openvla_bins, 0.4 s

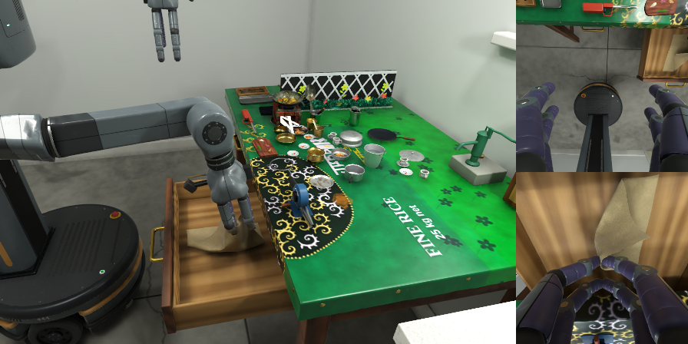R -39 123 817, 21 80 56, -15 -54 83, 0, tips 22 -10 177, 22 9 177, -22 7 176, -22 -7 176. L -265 -371 1025, 0 84 54, 20 53 -82, 151, tips 22 88 176, 22 -88 176, -22 -88 176, -22 88 176. Camera 1268, 0 -84 -54

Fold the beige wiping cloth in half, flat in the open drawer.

135 159 104 173 124 134 0 128 128 128 128 128 128 128 128 128 128 128 128 128 128 128 128 128 128 255 128 128 128 128 128 128 128 128 128 128 128 128
